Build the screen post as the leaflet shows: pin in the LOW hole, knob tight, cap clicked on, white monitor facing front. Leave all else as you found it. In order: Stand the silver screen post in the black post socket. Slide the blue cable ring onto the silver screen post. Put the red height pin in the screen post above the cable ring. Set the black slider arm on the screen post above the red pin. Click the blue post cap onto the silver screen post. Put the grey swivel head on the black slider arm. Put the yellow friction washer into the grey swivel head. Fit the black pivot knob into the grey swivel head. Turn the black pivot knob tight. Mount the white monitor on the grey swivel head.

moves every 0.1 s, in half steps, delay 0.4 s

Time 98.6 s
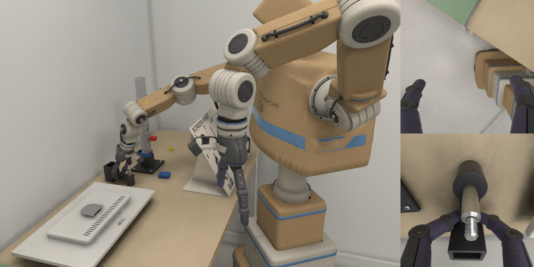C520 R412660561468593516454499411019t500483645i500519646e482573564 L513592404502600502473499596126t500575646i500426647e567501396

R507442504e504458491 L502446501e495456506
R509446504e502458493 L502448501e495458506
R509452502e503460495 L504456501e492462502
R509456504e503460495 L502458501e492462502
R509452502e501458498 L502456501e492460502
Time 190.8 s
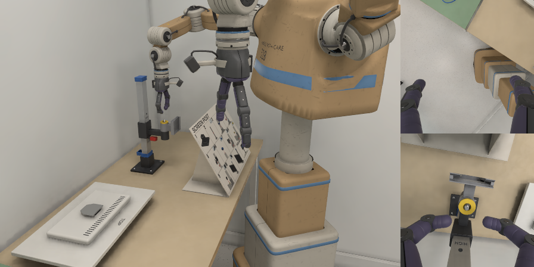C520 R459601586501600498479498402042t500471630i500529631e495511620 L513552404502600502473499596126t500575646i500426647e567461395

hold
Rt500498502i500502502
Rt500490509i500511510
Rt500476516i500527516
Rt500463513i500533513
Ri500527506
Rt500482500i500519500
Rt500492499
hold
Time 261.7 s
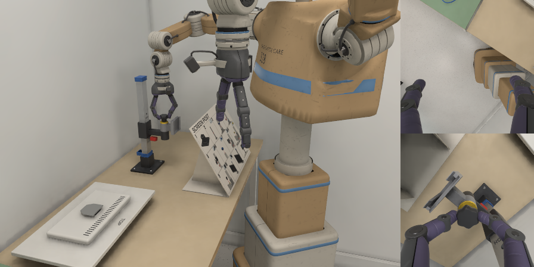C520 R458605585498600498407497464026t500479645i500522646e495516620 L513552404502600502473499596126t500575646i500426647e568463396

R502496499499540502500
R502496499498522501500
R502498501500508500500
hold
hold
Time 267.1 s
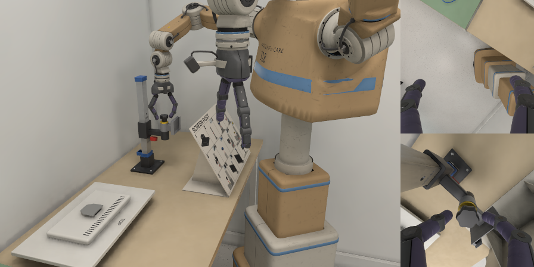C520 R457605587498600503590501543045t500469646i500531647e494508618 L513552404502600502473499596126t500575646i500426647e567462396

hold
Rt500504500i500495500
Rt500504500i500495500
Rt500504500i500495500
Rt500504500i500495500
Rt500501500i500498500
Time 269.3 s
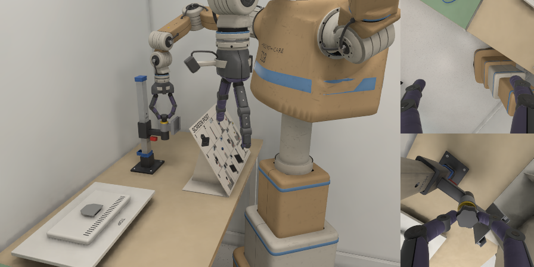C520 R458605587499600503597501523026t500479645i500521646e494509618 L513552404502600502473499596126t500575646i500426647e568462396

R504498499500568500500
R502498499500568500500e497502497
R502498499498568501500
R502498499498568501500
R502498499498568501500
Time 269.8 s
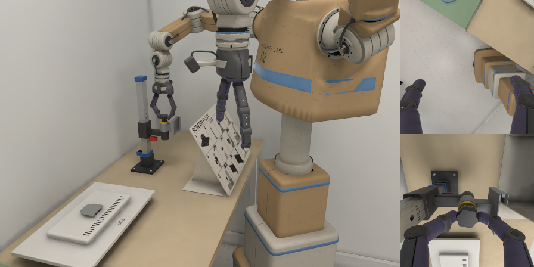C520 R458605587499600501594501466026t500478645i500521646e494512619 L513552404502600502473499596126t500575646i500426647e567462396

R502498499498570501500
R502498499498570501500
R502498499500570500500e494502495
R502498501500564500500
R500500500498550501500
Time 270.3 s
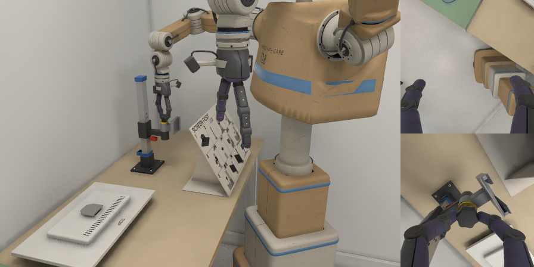C520 R458605587500600500555500416026t500479645i500521646e494513619 L513552404502600502473499596126t500575646i500426647e568463396

R496498501499534502500
R494500502501516502500i500458475
hold
hold
Rt500522490i500467484
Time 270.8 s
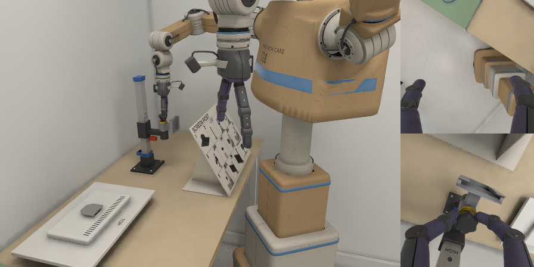C520 R460605586500600499500499400022t500480645i500519645e495514620 L513552404502600502473499596126t500575646i500426647e567462396

Rt500508497i500488496
Rt500499500i500501500
R496500501t500497500i500503500
Rt500496500i500504500
R500498500t500492501i500508501
Rt500492501i500509501
Ri500506501
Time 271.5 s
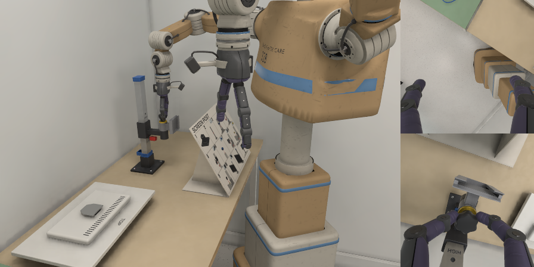C520 R459605586500600499493499400027t500478645i500521645e494515619 L513553404502600502473499596126t500575646i500426647e567462396

Rt500499500
hold
hold
Rt500505500i500495500
hold
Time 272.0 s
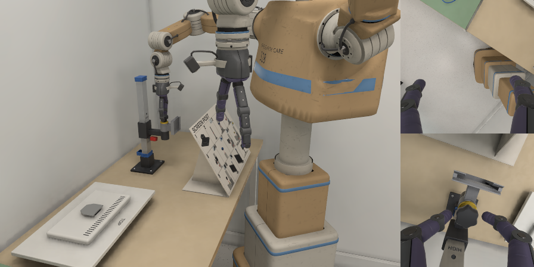C520 R459605586499600499493499400046t500468646i500531646e495515620 L513552404502600502473499596126t500575646i500426647e568462396

Rt500505500i500495500
Rt500505500i500495500
Rt500505500i500495500
Rt500499500i500495500
Rt500501500i500499500
Rt500514496i500482494
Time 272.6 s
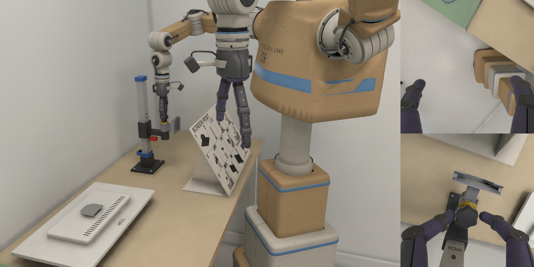C520 R459605586500600499493499400035t500474646i500526646e495515620 L513552404502600502473499596126t500575646i500426647e568462396

Rt500526489i500466483
Rt500533483i500456474
hold
Rt500532484i500456474
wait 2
R502496499500516500500
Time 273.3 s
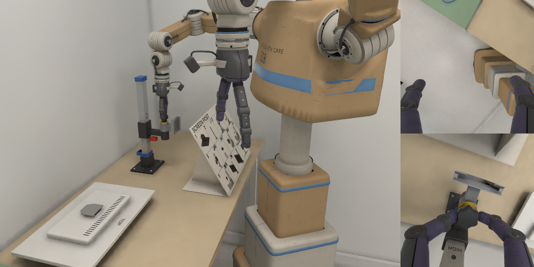C520 R459605586500600499494499400026t500479645i500522646e495515620 L513552404502600502473499596126t500575646i500426647e568462396

R502496499500530500500
R504496499500526500500
R504496501500518500500
R504496501500524500500
R504498501500532500500
R504498499501522502500
hold
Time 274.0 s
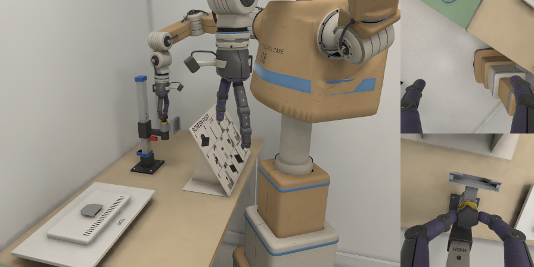C520 R458605586499600499480499402027t500479645i500522646e495515620 L513552404502600502473499596126t500575646i500426647e568462396

hold
R502496501498514501500
R502496501498524501500
R502496499500528500500
R502498499500526500500
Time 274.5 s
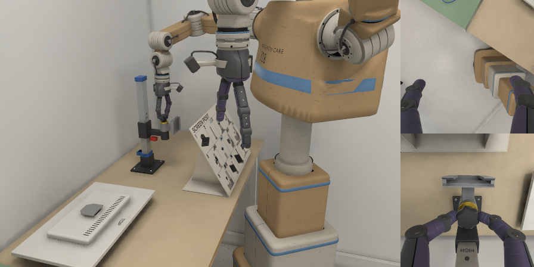C520 R459605586499600499464499407026t500479645i500522646e495516620 L513552404502600502473499596126t500575646i500426647e568462396

R502498499500518500500
hold
R502498499500506500500
hold
Rt500523490i500464483
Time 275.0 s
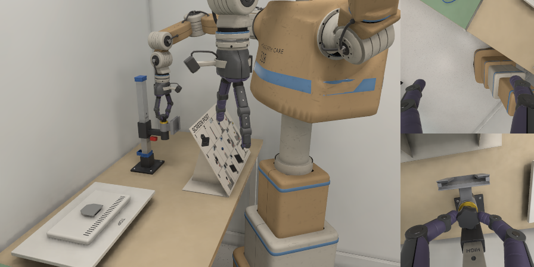C520 R458605586499600499449498414026t500479645i500522646e495516620 L513552404502600502473499596126t500575646i500426647e568462396

Rt500508497i500487496
Rt500499500i500501500
Rt500497500i500503500
Rt500496500i500504500
Rt500493500i500507500
Rt500493500
Rt500496500i500503500
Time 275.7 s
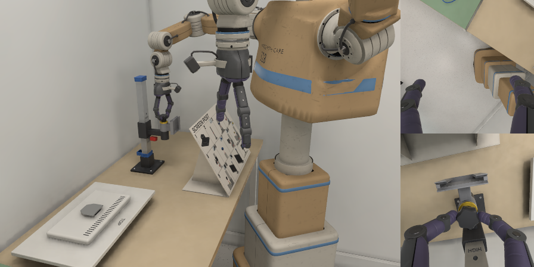C520 R458605586499600499447498415029t500478645i500523646e495516620 L513552404502600502473499596126t500575646i500426647e568462396

hold
hold
R504492499500498500500e496488495
R504488499500496500500e496484495
R504480499500494500500e498482492
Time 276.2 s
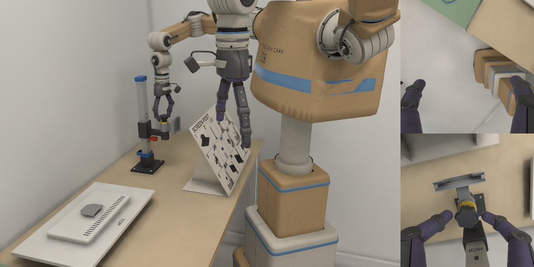C520 R458605586499600499446498416045t500469645i500530646e495516620 L513552404502600502473499596126t500575646i500426647e568462396

R504474499499492498500e498480499
R504472499499490498500e499478498
R504472499499490498500e499478496
R504470501499490498500e498484494
R502470501500490500500e498480494
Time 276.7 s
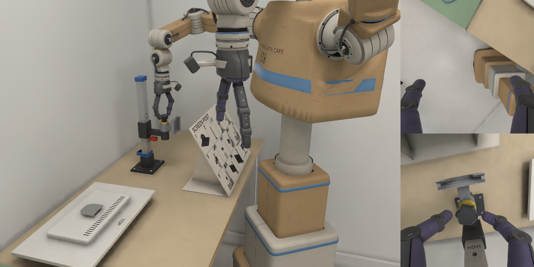C520 R459603586499600499448498414045t500469645i500530646e495513620 L513553404502600502473499596126t500575646i500426647e568462396

R502480501500494500500
R504484501499496498500
hold
R502496499
hold
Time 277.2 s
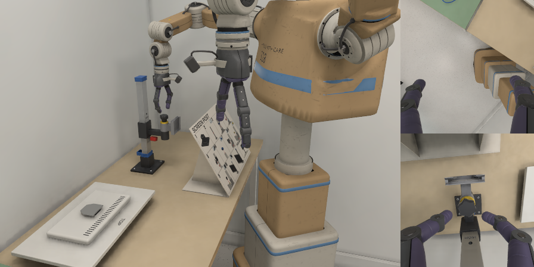C520 R459596586500600498457498410045t500469645i500530646e495508620 L513552404502600502473499596126t500575646i500426647e568462396

hold
hold
B505506505
B513516514
B521527523
B528536531
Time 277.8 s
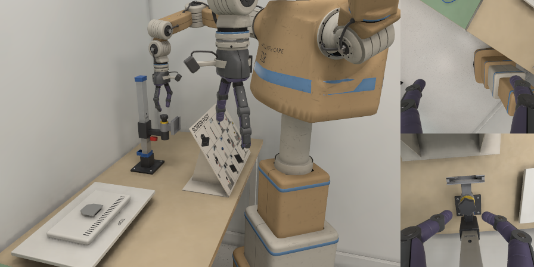C520 R459595586501600498458498409045t500469645i500530646e496507620 L513552404502600502473499596126t500575646i500426647e568462396

B532542536
B535546539
R505496505500500502500 B534545538
B531540535
B525532528
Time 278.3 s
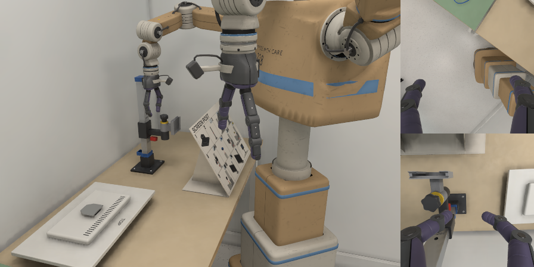C520 R451595570501600497463498407045t500469645i500530646e483507601 L514552392502600502469499595126t500575646i500426647e569463383

R505498508 B519524520
B510513511
hold
hold
hold
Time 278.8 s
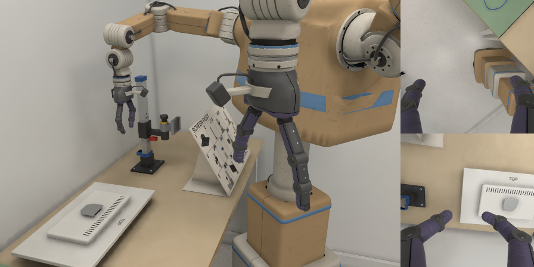C520 R433594521501600499477499403045t500469645i500530646e462507563 L522553354501600502455498589126t500575646i500426647e577462357

hold
hold
hold
hold
hold
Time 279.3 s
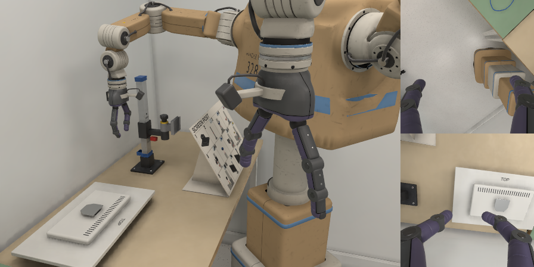C520 R431595516501600498479498402045t500469645i500530646e460507557 L523552350501600502453499588126t500575646i500426647e578462353

hold
hold
R502504498e498526498 L502506500e494510498
R502520498e496562502 L502520500e494524498
R504534502e498574502 L502534500e494536500
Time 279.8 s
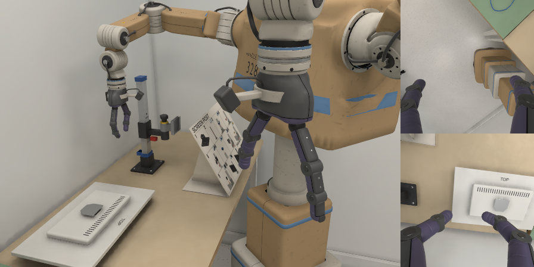C520 R431595515501600498479498402045t500469645i500530646e460507557 L523552350501600502453499588126t500575646i500426647e578462353

R504538502e498562498 L502538500e496542500
R502534502e498546496 L504534500e496540500
R502522500e498526496 L504522500e496528500
R504504500
hold
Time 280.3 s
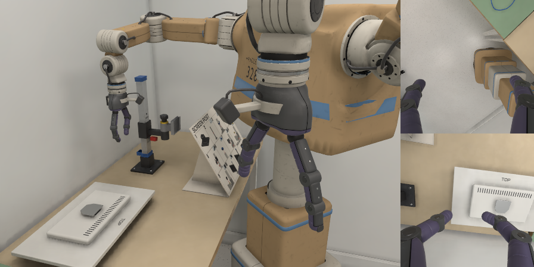C520 R431599515501600498479498402045t500469645i500530646e459517558 L523557350501600502453499588126t500575646i500426647e578467353

hold
hold
hold
R504500498500498502500t500504500i500495500
R504502496502496502500
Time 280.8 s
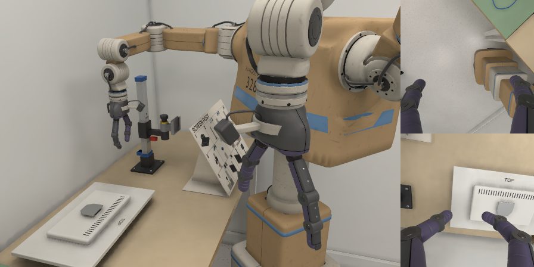C520 R431604515501600498479498402045t500469645i500530646e459523558 L523562350501600502453499588126t500575646i500426647e578472353

R505504492504492504500t500504500e493492486
R507506488504488506500i500496499e493490484
R509510481504482508500t500512497i500481494e493492480
R511516477507478510500t500504499i500493498e488492471 Le494500500
R512518475509476511500t500513496i500482494e488490465
R514520469511472513500t500495502i500510503e485490457 Le492496499
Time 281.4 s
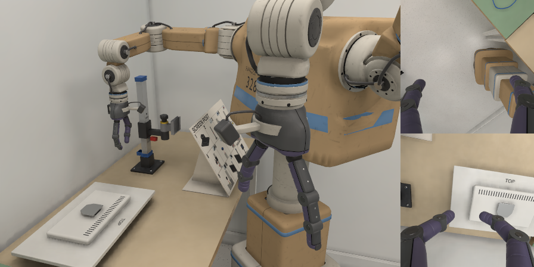C520 R431606515500600500482500402036t500473645i500526646e459523557 L523562350501600502453499588126t500575646i500426647e578472353

R514520471511472513500e485494451
R512518471509472513500i500513504e487492449
R512520475509472511500t500497501e489500451
R514518475511472511500
R514520473509470513500
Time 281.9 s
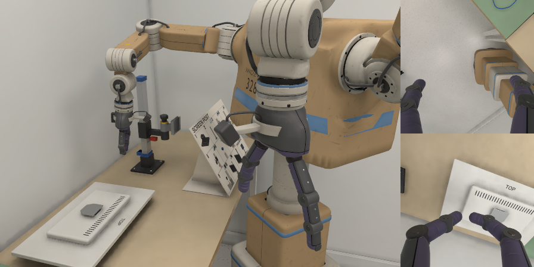C520 R434611508490599506503507400011t500483643i500511642e456521549 L523563350502600502453499588126t500575646i500426647e578473353

R512522471509470513500
R512522471511472513500
R512520473511474513500
R512520473509472513500
R512520473509472513500
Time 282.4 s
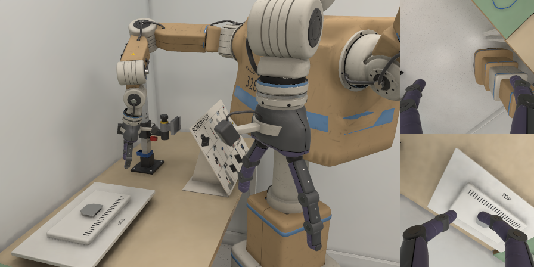C520 R436617501476596511528518406032t500475646i500524646e453521537 L523562350501600502453499588126t500575646i500426647e578472353

R510518471509472513500
R510520471511472513500
R512522473511472513500
R512520475509472513500
R513522477509472511500e511520453
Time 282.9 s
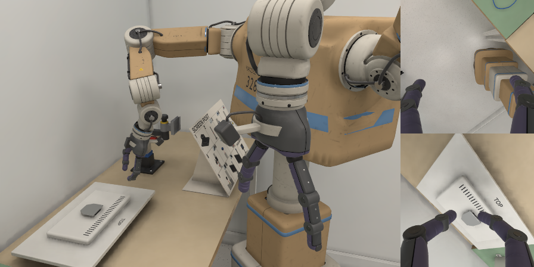C520 R438623493461591512549531418032t500475646i500524646e452526523 L523563350501600502453499588126t500575646i500426647e578472353

R512524475511470511500e513524453
R510522475511472513500
R512520475509472513500
R512520475509472513500
R512522475509472513500
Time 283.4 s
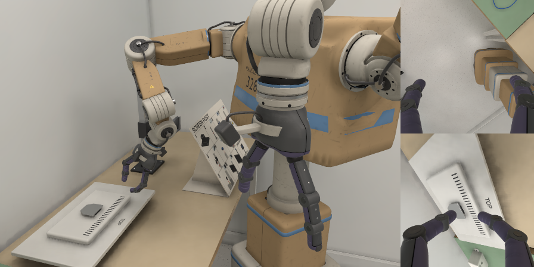C520 R440630485448585508564545437032t500475646i500524646e454533509 L523563350501600502453499588126t500575646i500426647e578472353

R511526477509474513500e520538475
R509532479509476515500
R509542485509480517500
R509550487509484519500e539574485
R509552491509490519500e540580497
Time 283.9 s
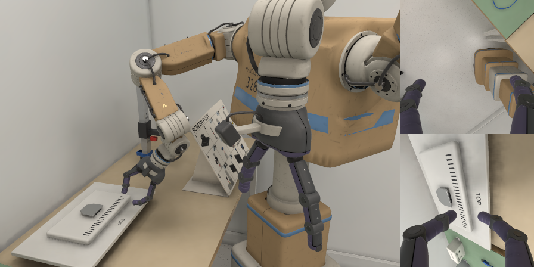C520 R443636478437578501571558461032t500475646i500524646e460542498 L523563349501600502453499588126t500575646i500426647e578472353

R508552497507494520500e542572499
R506546500503496518500e540558501
R506540502503498514500e534548504
R504526504503500510500e522530503
R502514502500500506500e514518503
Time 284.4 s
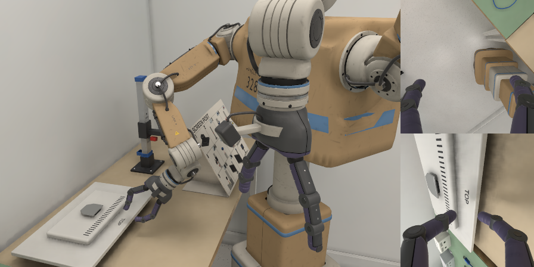C520 R444649473426567497566572479032t500475646i500524646e469559492 L523563349501600502453499588126t500575646i500426647e578472353

R502504502
hold
hold
R500498502
hold
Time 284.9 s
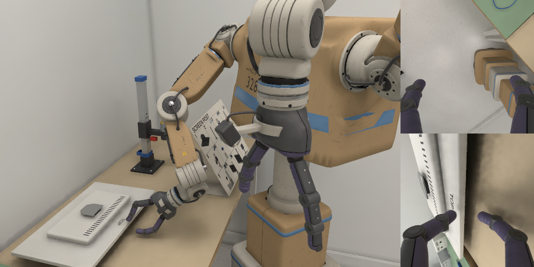C520 R445658472418558498557580483032t500475646i500524646e478571493 L523563349501600502453499588126t500575646i500426647e578472353

hold
hold
hold
R500498504
R500498506
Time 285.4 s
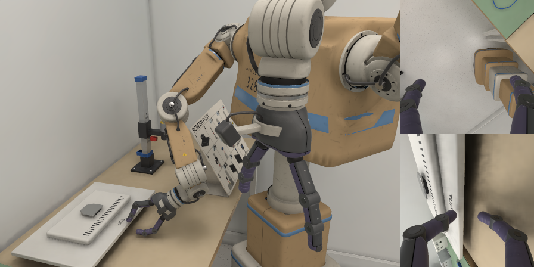C520 R445658472418558498557580483032t500475646i500524646e478571493 L523563349501600502453499588126t500575646i500426647e578472353

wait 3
R498500502
R496500504
R492500504500500502500e495500508
R486502507e493500510
R483502509500500502500e491498509
R481500509e490494507
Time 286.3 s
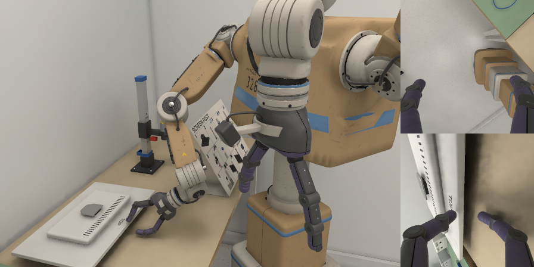C520 R444659473418558498557580483032t500475646i500524646e478571493 L523563349501600502453499588126t500575646i500426647e578472353

R481498509e488492507
R481496509e486490507
R481496509e487490509
R482496507e489492509
R484498507e490494507
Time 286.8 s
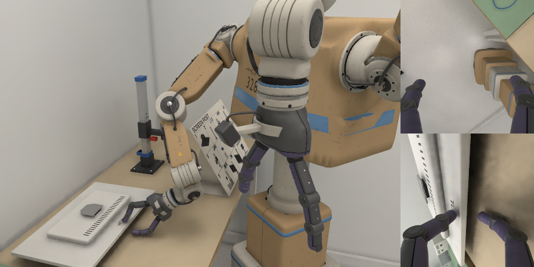C520 R440660474417556498556581483032t500475646i500524646e476571496 L523563349501600502453499588126t500575646i500426647e578472353

R487498509e492494506
R490498507e494496506 L502496504
R494498504e494498506
hold
hold
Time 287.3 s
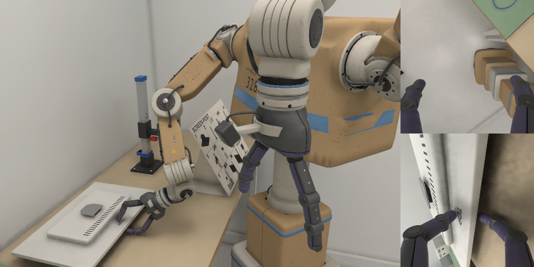C520 R435659476417556498556581483032t500475646i500524646e473569498 L523563349501600502453499588126t500575646i500426647e578472353

hold
Rt500505500i500496500
hold
Rt500505500i500496500
Rt500499500i500496500
Ri500496500
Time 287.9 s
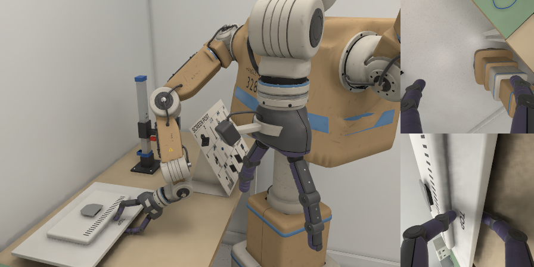C520 R433660477418557498556581483032t500475646i500524646e472568500 L523562350501600502453499588126t500575646i500426647e578472353

R500498502i500496500
Ri500496500
Rt500501500i500496501
Ri500496500
Ri500495500
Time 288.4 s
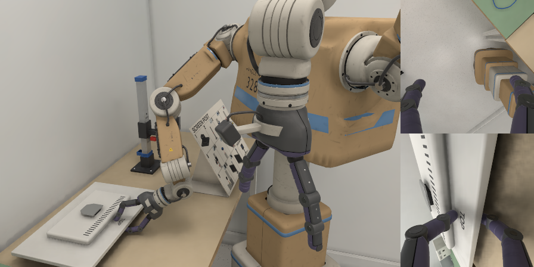C520 R433660477418557498556581483024t500477646i500518646e472568500 L523563350501600502453499588126t500575646i500426647e578472353

Ri500494500
Rt500502499i500499499
Rt500514495i500483491
Rt500525489i500467479
Rt500532483i500458469
Rt500530484
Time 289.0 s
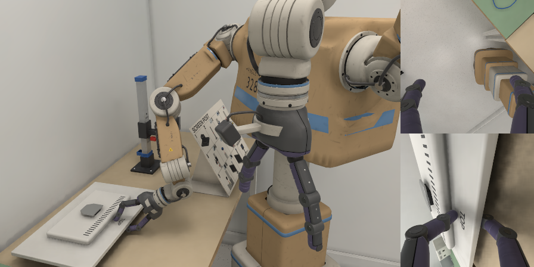C520 R433660476418557498556581483018t500477646i500512647e472568500 L523563350501600502453499588126t500575646i500426647e578472353

Rt500529485
Ri500458469
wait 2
R504494502
R504490502e491494511
R504484502e485490517
R502476502t500526486i500457467e483486515
R500470502498500498500
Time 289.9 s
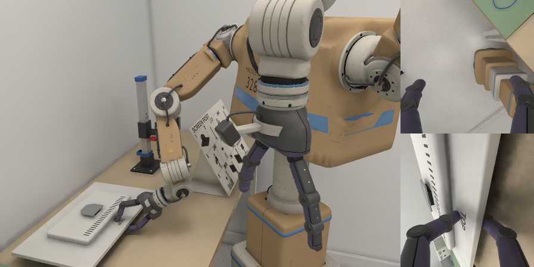C520 R433660477417556498555582484011t500482644i500510646e472569499 L523562350501600502453499588126t500575646i500426647e578472353

R498466502
R496460502500500498500
R496460502500500498500t500524488i500456466
R494464504498500498500
R492468504
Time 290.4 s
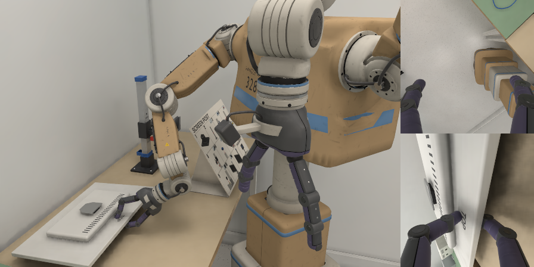C520 R433655477418557498557581483009t500485644i500511646e469566503 L523562350501600502453499588126t500575646i500426647e578472353

R490466505500500498500
R488466505
R488468505
R486470505498500500500
R488470505498500498500i500459468
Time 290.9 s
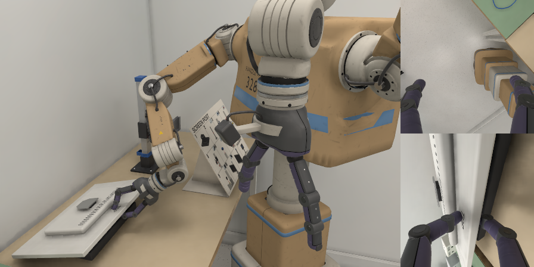C520 R431647477419559497558579483008t500485644i500510646e464561508 L523562350501600502453499588126t500575646i500426647e578472353

R486468507
R488470505500500498500
R488470505500500498500
R490472505t500526486i500460470
R490474505
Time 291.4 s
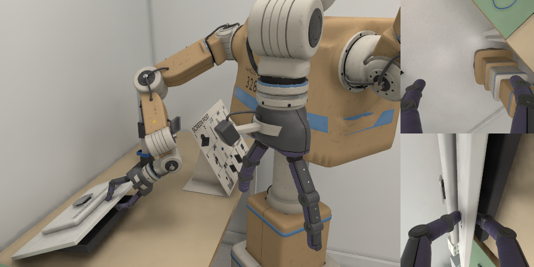C520 R427640478420560497560578482007t500484644i500509645e460556512 L523562350501600502453499588126t500575646i500426647e578472353

R496482504500500500500
R498486502
hold
hold
hold
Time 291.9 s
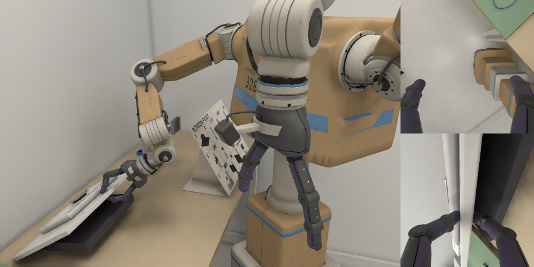C520 R423634479421562497561577482007t500484645i500508644e457550516 L523562350501600502453499588126t500575646i500426647e578472353

hold
hold
R504492500
R504490498
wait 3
R502490502500500500500i500461472
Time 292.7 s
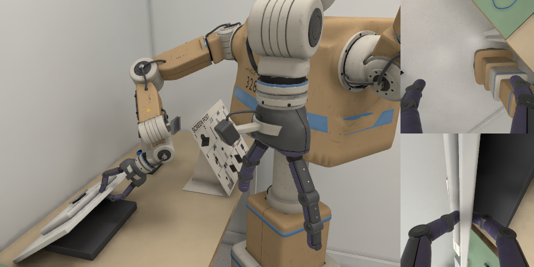C520 R423634480421562497561577482007t500484645i500508644e457550516 L523562350501600502453499588126t500575646i500426647e578472353

R498488502500500498500
R494482504500500494500
R488474505497500492500e488460507
R482470505497500490500
R480468507497500488500e488458531
R478468507495500488500e489464545
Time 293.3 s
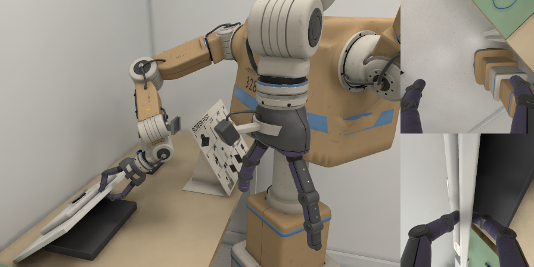C520 R422633479422562497562576482007t500484645i500508644e456548516 L523562350501600502453499588126t500575646i500426647e578472353

R476468508495500488500
R475468510495500486500
R475468510495500486500
R475470510495500486500
R473470510495500484500
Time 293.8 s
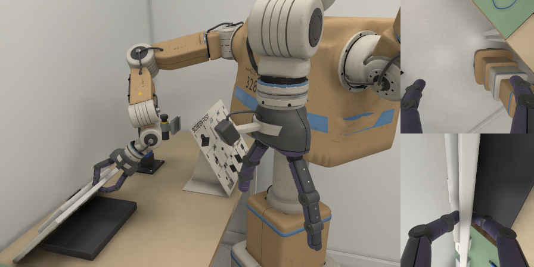C520 R418627481429570495569569479007t500484645i500508644e453538523 L523562350501600502453499588126t500575646i500426647e578472353

R473470510495500484500
R473472512495500484500
R473474512495500486500
R471474512495500486500
R471476512497500486500
